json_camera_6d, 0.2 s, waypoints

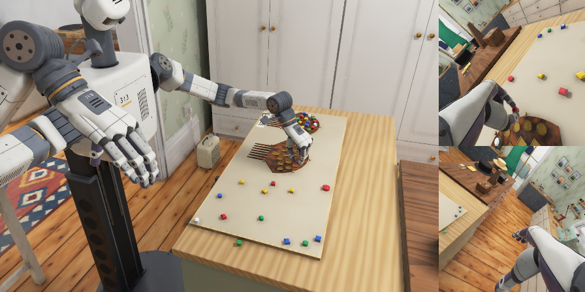R -161 34 568, 4 85 52, 92 17 -34, 96, tips 15 -12 123, 21 106 124, 4 106 125, -13 107 122, -28 104 102. L 281 55 1235, 4 86 52, -68 -36 64, 3, tips 15 -33 124, 16 -59 125, 7 -45 63, -10 -42 56, -22 -42 51. Base. Camera 759, -4 -85 -52
{"right": {"position": [-0.161, 0.034, 0.568], "rotation": [0.379, -0.493, 0.783, 0.924, 0.165, -0.344], "gripper": 0.096, "thumb": [0.015, -0.012, 0.123], "index": [0.021, 0.106, 0.124], "middle": [0.004, 0.106, 0.125], "ring": [-0.013, 0.107, 0.122], "little": [-0.028, 0.104, 0.102]}, "left": {"position": [0.281, 0.055, 1.235], "rotation": [-0.733, 0.375, -0.568, -0.680, -0.357, 0.641], "gripper": 0.003, "thumb": [0.015, -0.033, 0.124], "index": [0.016, -0.059, 0.125], "middle": [0.007, -0.045, 0.063], "ring": [-0.010, -0.042, 0.056], "little": [-0.022, -0.042, 0.051]}, "base": [0.000, 0.000, 0.000]}

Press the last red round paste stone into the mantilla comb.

{"right": {"position": [-0.161, 0.034, 0.569], "rotation": [0.379, -0.492, 0.783, 0.924, 0.166, -0.344], "gripper": 0.096, "thumb": [0.015, -0.012, 0.123], "index": [0.021, 0.106, 0.124], "middle": [0.004, 0.106, 0.125], "ring": [-0.013, 0.107, 0.122], "little": [-0.028, 0.104, 0.102]}, "left": {"position": [0.303, 0.037, 1.272], "rotation": [-0.732, 0.376, -0.568, -0.680, -0.357, 0.640], "gripper": 0.000, "thumb": [0.017, -0.047, 0.120], "index": [0.018, -0.046, 0.121], "middle": [0.007, -0.045, 0.063], "ring": [-0.010, -0.042, 0.057], "little": [-0.021, -0.042, 0.051]}, "base": [0.000, 0.000, 0.000]}
